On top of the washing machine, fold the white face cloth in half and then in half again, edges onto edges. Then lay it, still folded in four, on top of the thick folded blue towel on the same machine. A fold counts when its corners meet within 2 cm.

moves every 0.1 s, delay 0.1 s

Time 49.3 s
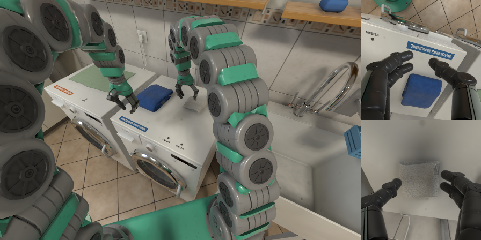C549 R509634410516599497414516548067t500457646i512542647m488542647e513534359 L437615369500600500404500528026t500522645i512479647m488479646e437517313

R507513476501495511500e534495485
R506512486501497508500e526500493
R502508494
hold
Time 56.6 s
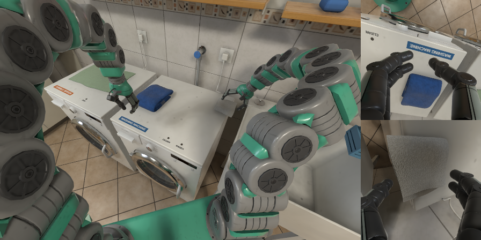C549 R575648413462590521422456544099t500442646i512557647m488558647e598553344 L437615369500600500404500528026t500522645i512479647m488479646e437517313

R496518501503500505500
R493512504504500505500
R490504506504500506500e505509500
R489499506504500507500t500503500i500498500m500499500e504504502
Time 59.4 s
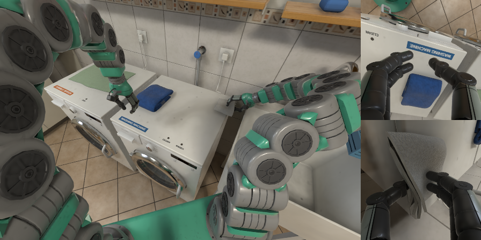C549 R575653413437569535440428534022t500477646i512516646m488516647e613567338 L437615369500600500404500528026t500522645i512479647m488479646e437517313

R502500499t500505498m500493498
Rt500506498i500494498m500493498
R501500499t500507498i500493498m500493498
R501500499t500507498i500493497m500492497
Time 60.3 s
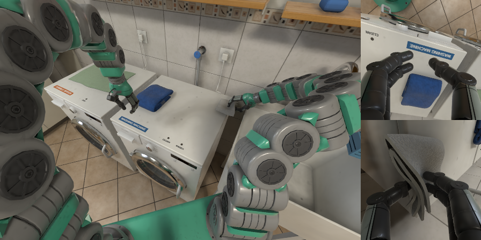C549 R576653412437569535440428534013t500481644i512511646m488511647e613567337 L437615369500600500404500528026t500522645i512479647m488479646e437517313

R501501500t500511496m500488495
Rt500512495i500488495
Rm500487495
R500501500t500512496
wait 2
R499492500501500501500e501493500
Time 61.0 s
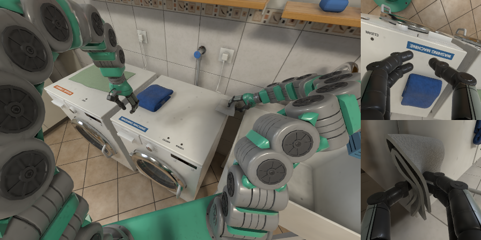C549 R576653412437569535440428534012t500482644i512511647m488511647e613567337 L437615369500600500404500528026t500522645i512479647m488479646e437517313

R498482500501500502500e501487498
R493472502502500503500i500487495e498483496
R485465505503500504500
R475463507503500505500t500510496m500487495
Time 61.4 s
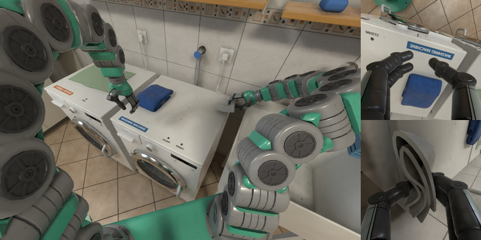C549 R574646413435567537442426533009t500484644i512510647m488510647e613562336 L437615369500600500404500528026t500522645i512479647m488479646e437517313

R467464509502500505500
R461467512503500506500
R457472513503500506500t500511496
R453478513503500506500
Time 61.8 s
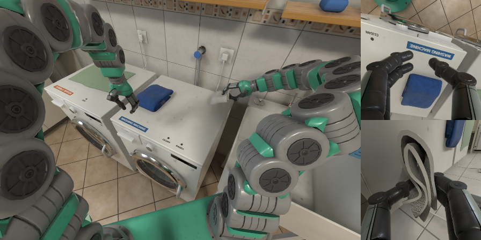C549 R561631417431561539447421530009t500484643i512510647m488510647e607555335 L437615369500600500404500528026t500522645i512479647m488479646e437517313

R451483513503499505500
R450485514503500505500
R450487514503500505500
R449489513503500505500
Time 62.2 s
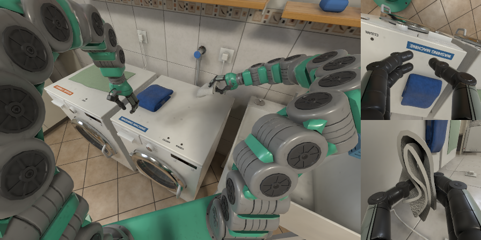C549 R541623423427555541452417527009t500484643i512510647m488510647e599553339 L437615369500600500404500528026t500522645i512479647m488479646e437517313

R449491514504500505500i500487494
R449493515504500505500
R449495515503500506500
R449497515503501506500e472507518
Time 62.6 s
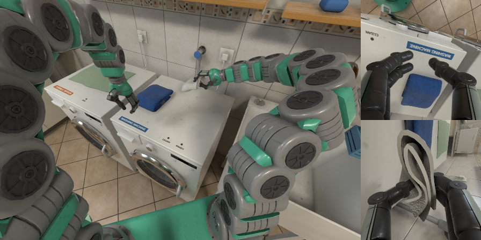C549 R519619429423548542458413523009t500484643i512510647m488510647e588555346 L437615369500600500404500528026t500522645i512479647m488479646e437517313

R449498515504501505500e470506518
R448500514504501504500e468508518
R449500515503501505500e467512518
R449503515503501505500e465514519
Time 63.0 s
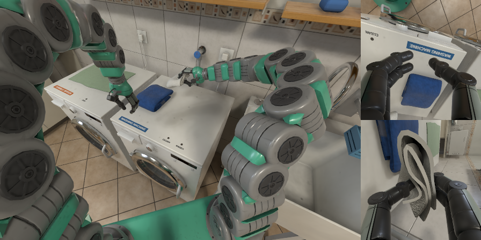C549 R497617435420541544464409520009t500485643i512510647m488510647e575558354 L437615369500600500404500528026t500522645i512479647m488479646e437517313

R449505515503500505500e464515518
R448506514503500505500e461516518
R449506514504501505500e460516517
R453508513504501505500e461516515
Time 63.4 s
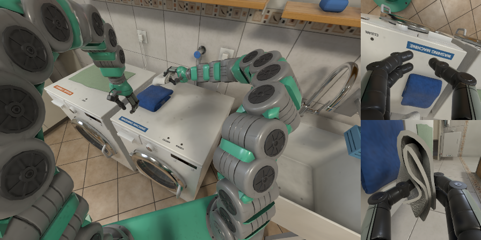C549 R475619442417534545470406517008t500485643i512510647m488510647e559563363 L437615369500600500404500528026t500522645i512479647m488479646e437517313

R459509512503501505500e465517513
R468507510503501504500e472517509
R477505507503501504500e480514506
R488504504
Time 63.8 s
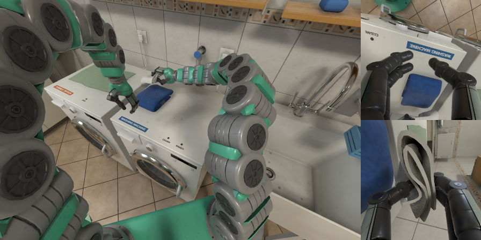C549 R457621447416527546476404513008t500485643i512510647m488510648e544569369 L437615369500600500404500528026t500522645i512479647m488479646e437517313

hold
hold
hold
hold
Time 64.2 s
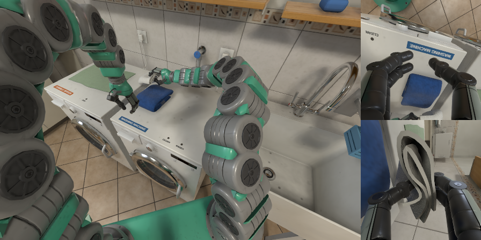C549 R454622448416525548479403512008t500485643i512510647m488510648e541571369 L437615369500600500404500528026t500522645i512479647m488479646e437517313

hold
R503508497
R506515495
R509518491498500496500
R510516487495500491500
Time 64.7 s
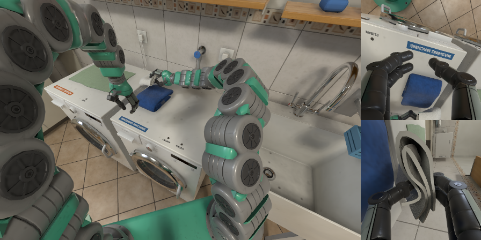C549 R456625447416525548478403512008t500485643i512510647m488510648e543574369 L437615369500600500404500528026t500522645i512479647m488479646e437517313

R511514485493500487500
R512512486492500485500
R510510485491499485500
R509508485491499485500
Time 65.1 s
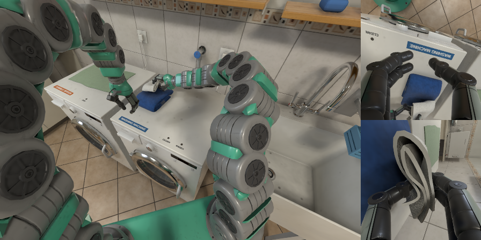C549 R460632441421542545464409520009t500484643i512510647m488510647e544565368 L437615369500600500404500528026t500522645i512479647m488479646e437517313

R507506487492500485500e467462495
R505505488493500486500
R502504491494500489500
R501502494495500493500
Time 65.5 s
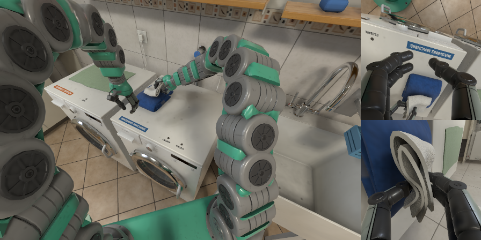C549 R463636435432562539446421530009t500483644i512509646m488509647e533551366 L437615369500600500404500528026t500522645i512479647m488479646e437517313

R500502496497500496500i500488495
hold
R499500499499499499500
hold
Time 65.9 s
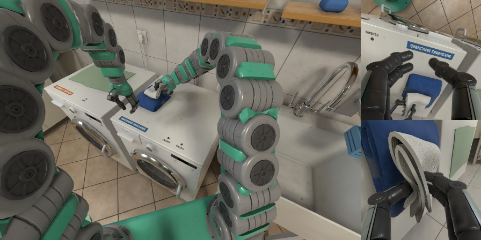C549 R464637433436568537441426533010t500482645i512509646m488509647e527547364 L437615369500600500404500528026t500522645i512479647m488479646e437517313

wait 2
Rt500508497i500495497m500494497
Rt500500499i500506499m500506499
Rt500494501i500514501m500514500
Rt500493501i500515501m500514500
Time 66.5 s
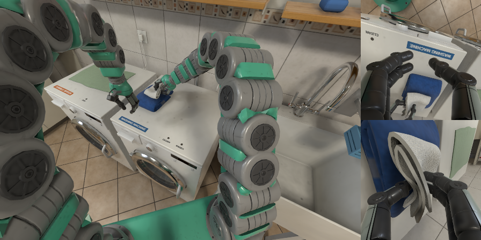C549 R463636433436568536440427533012t500481645i512511646m488511647e526547364 L437615369500600500404500528026t500522645i512479647m488479646e437517313

Rt500493501i500512501m500513500
Rt500497500i500505500m500505500
Rm500501500
R501500500t500501500i500499500
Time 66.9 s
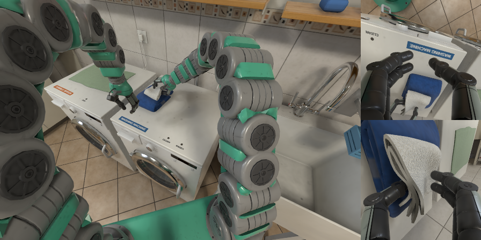C549 R463636433436568536440427533034t500474646i512525647m488525646e526547364 L437615369500600500404500528026t500522645i512479647m488479646e437517313

R504499498
R507499496500500499500
R510499494499500498500
R513499493498500497500
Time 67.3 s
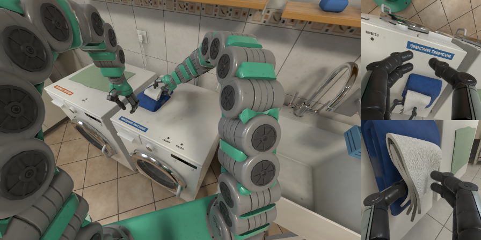C549 R465636432437569536440427533032t500475646i512524647m488524646e527546364 L437615369500600500404500528026t500522645i512479647m488479646e437517313

R516499491498500497500
R517499490498500496500
R518497490497500495500
R519494490496500494500
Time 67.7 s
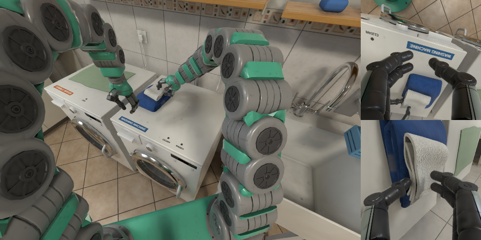C549 R471636429440572534437431535032t500475646i512524647m488524646e529543360 L437615369500600500404500528026t500522645i512479647m488479646e437517313

R520488490495500492500
R520483489495500490500
R522474488495500491500
R523466487495500493500
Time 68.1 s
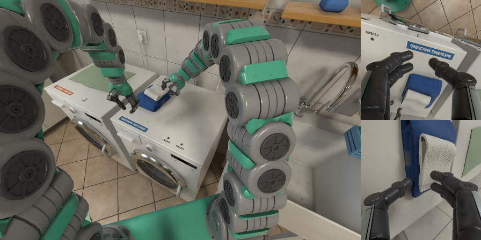C549 R480631424448580530430440539032t500475646i512524647m488524646e525536354 L437615369500600500404500528026t500522645i512479647m488479646e437517313

R519462490495499493500
R513463493495499492500
R508471496495499492500
R505480497495500494500
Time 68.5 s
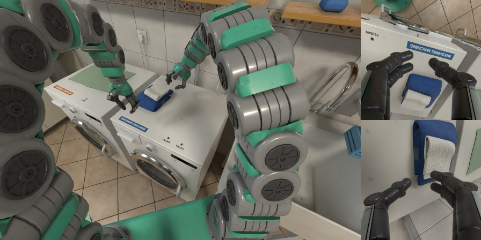C549 R488616419458587525424451542032t500475646i512524647m488524646e522526346 L437615369500600500404500528026t500522645i512479647m488479646e437517313

R501488499497500497500
hold
hold
R500500501
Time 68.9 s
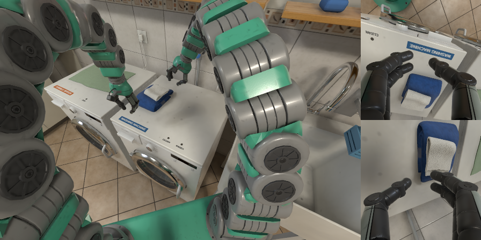C549 R489611418463591521421458545032t500475646i512524647m488524646e520524345 L437615369500600500404500528026t500522645i512479647m488479646e437517313

R500501502t500497500i500503500m500502500
R500504508500500499500t500492500i500508500m500508500
R500508515499501497500t500486500i500513500m500513500
R500513521498502497500t500486500i500514500m500514500
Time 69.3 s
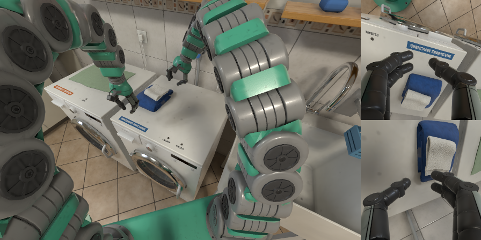C549 R489612420464591521421458545037t500472646i512527647m488527647e520525346 L437615369500600500404500528026t500522645i512479647m488479646e437517313

R500516523498502496500m500510500
R499517524498502496500
R500519524498502496500
R500519524498502497500
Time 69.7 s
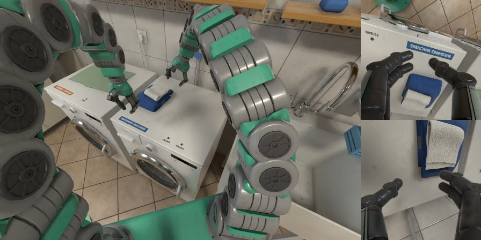C549 R490618429470594518420465548064t500459646i512540647m488540647e519533357 L437615369500600500404500528026t500522645i512479647m488479646e437517313

R500521523498503497500
R500522521498503497500
R500524518498502496500
R500522513499502497500
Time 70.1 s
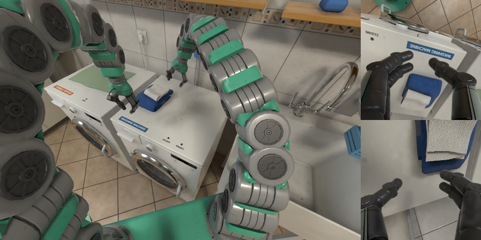C549 R490627439476596515420471552065t500459646i512540647m488540647e520543369 L437615369500600500404500528026t500522645i512479647m488479646e437517313

R500521508499502498500e501520510
R499521503
R499522500
R498520497
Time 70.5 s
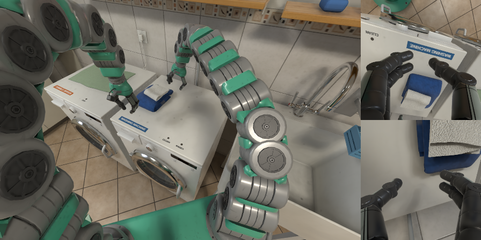C549 R489636442480597513420476555065t500458646i512540647m488540647e520552374 L437615369500600500404500528026t500522645i512479647m488479646e437517313

R497515495
R495508493
R494503491
R494500490
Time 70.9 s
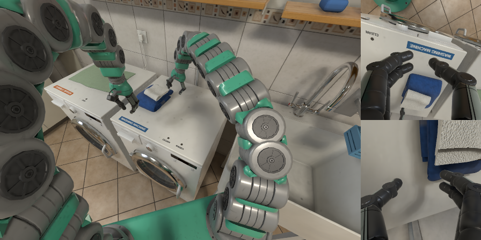C549 R488642441479597514420475555065t500458646i512540647m488540647e518554373 L437615369500600500404500528026t500522645i512479647m488479646e437517313

R494500491
R494500492
R496500494
R500499499
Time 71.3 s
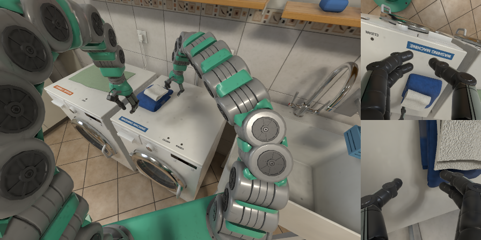C549 R486642437479597514420475555065t500458646i512540647m488540647e514552370 L437615369500600500404500528026t500522645i512479647m488479646e437517313

R503496505
R505486508
R506475506
R508464499502498502500
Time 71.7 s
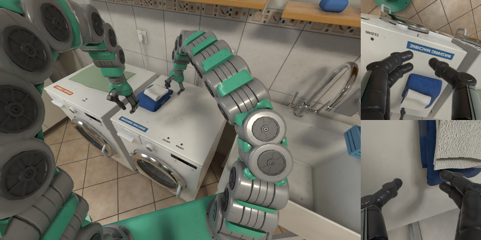C549 R487640438480597514420475555065t500458646i512540647m488540647e516551371 L437615369500600500404500528026t500522645i512479647m488479646e437517313

R512458490503497505500
R516460481504496508500
R517468478505495509500
R516478480505496508500
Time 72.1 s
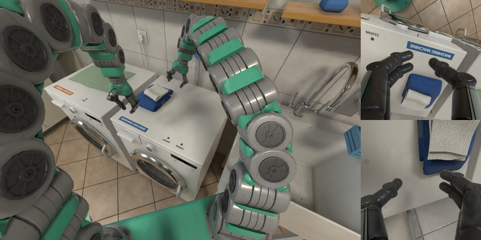C549 R491624435472595517420468550065t500458646i512540647m488540647e520539363 L437615369500600500404500528026t500522645i512479647m488479646e437517313

R512486484503497506500
R507493490501498503500
hold
hold
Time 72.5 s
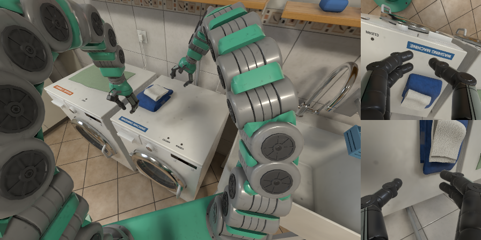C549 R496617428463590521421457544065t500458646i512540647m488540647e525530354 L437615369500600500404500528026t500522645i512479647m488479646e437517313

hold
R488502495500501499500t500502500i500498500m500498500
R476506490499502498500t500504500i500497500m500497500
R466510486499503497500t500502500i500498500m500498500
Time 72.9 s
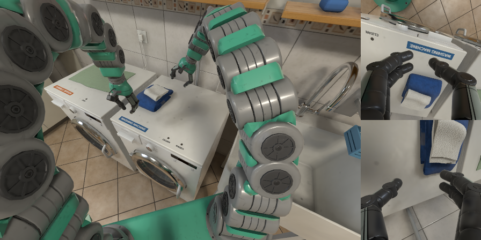C549 R494617427463591521421458545065t500459646i512540647m488540647e524530354 L437615369500600500404500528026t500522645i512479647m488479646e437517313

R462514484498503497500t500505499i500496499m500496499
R460517483498503497500t500500499i500500499m500499500
R462520484498504497500t500499500e462514488
R469521487498503497500i500501500
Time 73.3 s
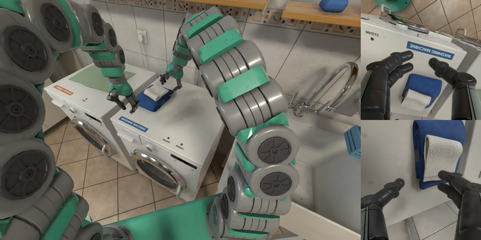C549 R479623421468593520422462549057t500463645i512537646m488537646e510533349 L437615369500600500404500528026t500522645i512479647m488479646e437517313

R477521490499503498500
R487519495
R496518499
R501515502
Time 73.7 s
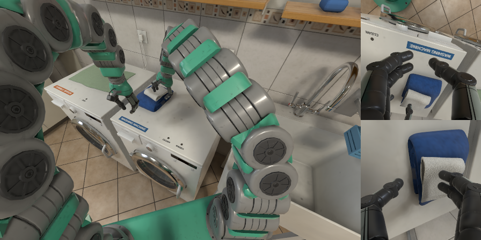C549 R469632417472594520423466553060t500461645i512538646m488538646e499539347 L437615369500600500404500528026t500522645i512479647m488479646e437517313

R502511503
R504508505
R505506507
R506504509
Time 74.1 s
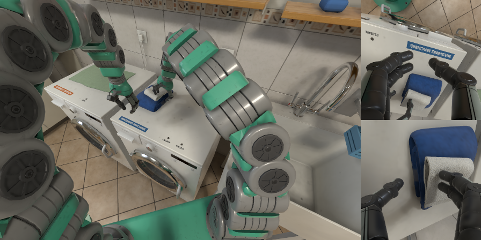C549 R470637418472594520423466553060t500461645i512538646m488538646e499541350 L437615369500600500404500528026t500522645i512479647m488479646e437517313

R506502509
R506500509500500500500
R505499508
R504495506
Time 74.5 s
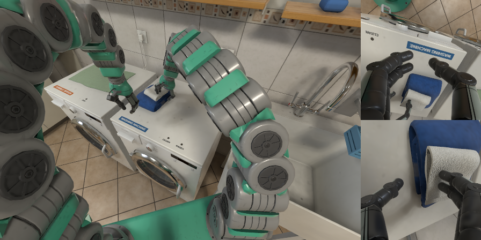C549 R472638422472594520422466553060t500461645i512538646m488538646e502543353 L437615369500600500404500528026t500522645i512479647m488479646e437517313

R504490504
R502483502
R502478501
R508472501501499501500
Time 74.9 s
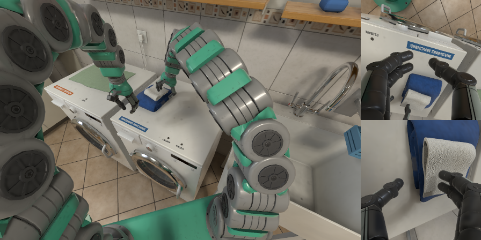C549 R474634424472594519422466553060t500461645i512538646m488538646e504541354 L437615369500600500404500528026t500522645i512479647m488479646e437517313

R517469501501498501500
R526471499501497502500
R531477498501496503500
R532482498501496503500
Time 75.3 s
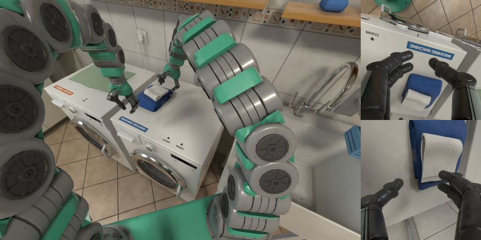C549 R480622424470593520422464551060t500461645i512538646m488538646e510534351 L437615369500600500404500528026t500522645i512479647m488479646e437517313

R530486498501497503500
R525490499501497502500
R517493500501497502500e513496498
R509496500
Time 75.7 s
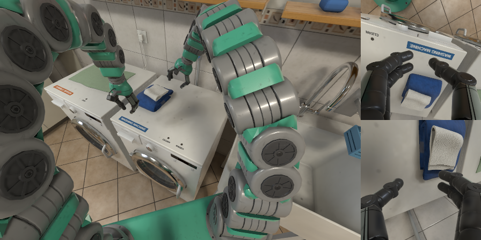C549 R493616423464591521421459546060t500461645i512538646m488538646e521528350 L437615369500600500404500528026t500522645i512479647m488479646e437517313

hold
hold
hold
R487502501499504498500t500502500i500499500m500498500
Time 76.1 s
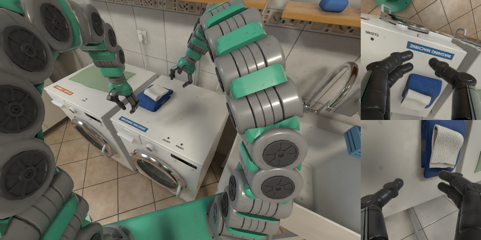C549 R495615423463591521421458544060t500461645i512538646m488538646e523528350 L437615369500600500404500528026t500522645i512479647m488479646e437517313

R473504501497508496500t500507499i500495500m500495500
R462506501495511495500t500503500i500498500m500498500
R457508502495513494500t500499500i500500501m500501500
R453510502495513494500i500501500m500502500
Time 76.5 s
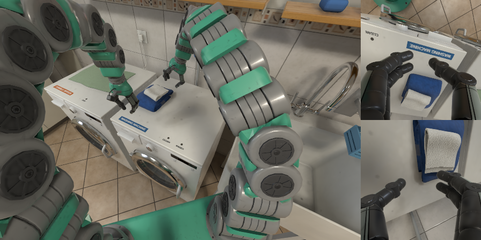C549 R483616423471594520425465556053t500465645i512535646m488535647e513531350 L437615369500600500404500528026t500522645i512479647m488479646e437517313

R454514502494514494500t500498500i500501500
R456517502494514494500
R458517501495513495500
R464518502496511496500e482523521
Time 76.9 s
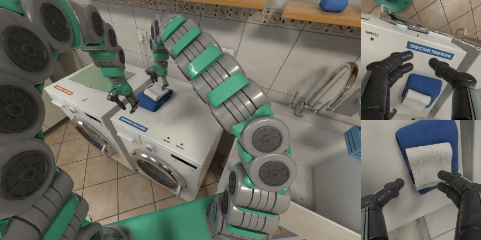C549 R464622424486598516435478573057t500462645i512536646m488536647e500540355 L437615369500600500404500528026t500522645i512479647m488479646e437517313

R471518501496509497500
R483520502498506498500
R496521502
R501516502
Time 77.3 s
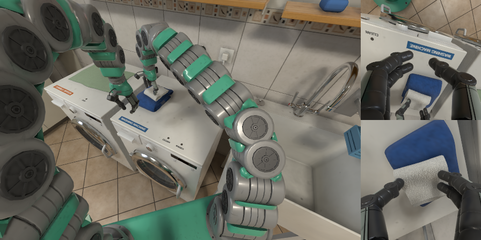C549 R455630424492599513443485581057t500462645i512536646m488536647e494550363 L437615369500600500404500528026t500522645i512479647m488479646e437517313

R503512503500500501500
R503509505
R504506506
R505503506
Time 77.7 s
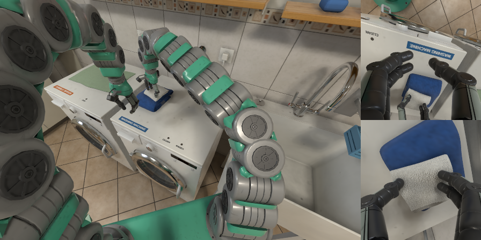C549 R456635426491599513443485581057t500462645i512536646m488536647e494553364 L437615369500600500404500528026t500522645i512479647m488479646e437517313

R505502507
R505501507
R504500506
R503495504
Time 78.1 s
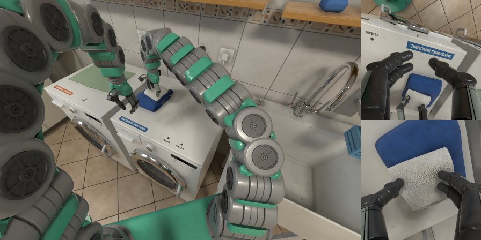C549 R458636429491599513443485581057t500462645i512536646m488536647e496554367 L437615369500600500404500528026t500522645i512479647m488479646e437517313

R502489503
R501482502
R501478501
R510474498501496501500
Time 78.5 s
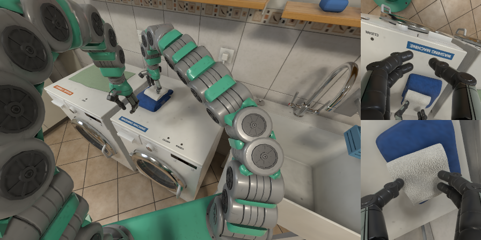C549 R458630430491599513443484581057t500462645i512536646m488536647e497553367 L437615369500600500404500528026t500522645i512479647m488479646e437517313

R521472495503493503500
R530475493504491505500
R533481491504489505500
R536487491505488505500
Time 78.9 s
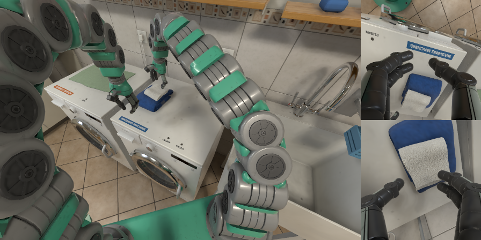C549 R468619428484597517436477573057t500462645i512536646m488536647e502542360 L437615369500600500404500528026t500522645i512479647m488479646e437517313

R539490489505487505500
R540492489505487506500
R538493491506487506500
R531497492505487505500
